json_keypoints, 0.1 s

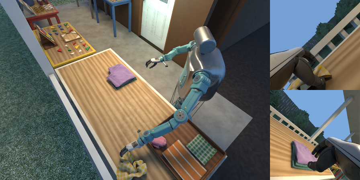R 477 -111 987, 51 14 -85, 82 23 52, 26, tips 15 26 124, 21 67 126, 4 67 125. L 522 743 841, 40 39 -83, -60 -58 -55, 60, tips 15 -9 124, 21 -84 125, 4 -84 125. Base. Camera 427 1039 1970, 10 -63 -77, -98 -20 4
{"right": {"points": [416.0, -128.3, 1088.9, 458.1, -116.7, 974.8, 495.4, -106.2, 998.7], "thumb": [15.3, 26.5, 124.2], "index": [20.9, 67.4, 125.6], "middle": [3.9, 66.6, 124.9]}, "left": {"points": [474.3, 696.7, 941.2, 497.7, 720.1, 819.2, 545.7, 766.1, 863.3], "thumb": [14.8, -9.2, 124.4], "index": [21.2, -84.0, 125.4], "middle": [4.1, -84.1, 125.2]}, "base": [0.0, 0.0, 0.000]}

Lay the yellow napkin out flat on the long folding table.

{"right": {"points": [416.0, -128.3, 1089.0, 458.1, -116.7, 975.0, 495.3, -106.2, 998.8], "thumb": [15.5, 27.0, 124.6], "index": [20.9, 67.5, 125.6], "middle": [4.2, 66.4, 125.2]}, "left": {"points": [474.8, 695.8, 939.0, 499.9, 720.5, 818.8, 542.9, 761.9, 857.4], "thumb": [14.8, -14.7, 124.4], "index": [21.2, -79.5, 125.5], "middle": [4.1, -79.6, 125.2]}}
